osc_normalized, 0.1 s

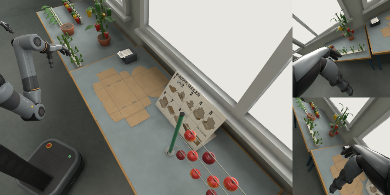R 451 -144 1154, 0 0 -100, 100 0 0, 96, tips 17 -13 122, 29 106 123, 6 107 125, -18 107 121. L 444 278 1188, 0 0 -100, -100 0 0, 96, tips 17 13 122, 29 -106 123, 6 -107 125, -18 -107 121. Base. Camera -93 -955 1895, 55 24 -80, 42 -91 2

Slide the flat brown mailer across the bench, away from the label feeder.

[0.000, 0.000, 0.000, 0.000, 0.000, 0.000, -1.00, 0.000, 0.000, 0.000, 0.000, 0.000, 0.000, 0.000, 0.000, 0.000, 0.000, 0.000, 0.000, 0.000, 0.000, 0.000, 0.000, 0.000, 0.000, -1.00, 0.000, 0.000, 0.000, 0.000, 0.000, 0.000, 0.000, 0.000, 0.000, 0.000, 0.000, 0.000, -0.129, 0.001, -0.020]
